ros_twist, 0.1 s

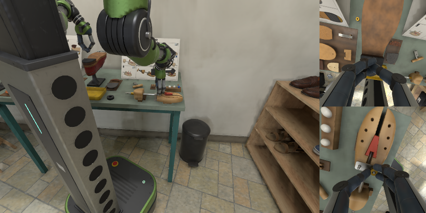R 361 -117 860, 0 0 -100, -65 -76 0, 7, tips 0 -13 144, 12 9 146, -12 13 147. L 310 366 1027, 0 0 -100, 54 -84 0, 0, tips 0 0 142, 12 0 145, -12 -2 145. Base. Camera -292 -503 1265, 72 42 -56, 52 -86 2

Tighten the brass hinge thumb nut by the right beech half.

right_twist: {linear: {x: 0.000, y: 0.000, z: 0.000}, angular: {x: 0.00, y: 0.00, z: 0.00}}
right_gripper: {position: 0.008}
right_thumb: {thumb_x: 0.000, thumb_y: -0.038, thumb_z: 0.012}
right_index: {index_x: 0.000, index_y: 0.033, index_z: 0.011}
right_middle: {middle_x: 0.000, middle_y: 0.057, middle_z: 0.012}
left_twist: {linear: {x: 0.000, y: 0.000, z: 0.000}, angular: {x: 0.00, y: 0.00, z: 0.00}}
left_gripper: {position: 0.001}
left_thumb: {thumb_x: 0.000, thumb_y: 0.000, thumb_z: 0.000}
left_index: {index_x: 0.000, index_y: 0.000, index_z: 0.000}
left_middle: {middle_x: 0.000, middle_y: 0.000, middle_z: 0.000}
cmd_vel: {linear: {x: 0.000, y: 0.000}, angular: {z: 0.00}}
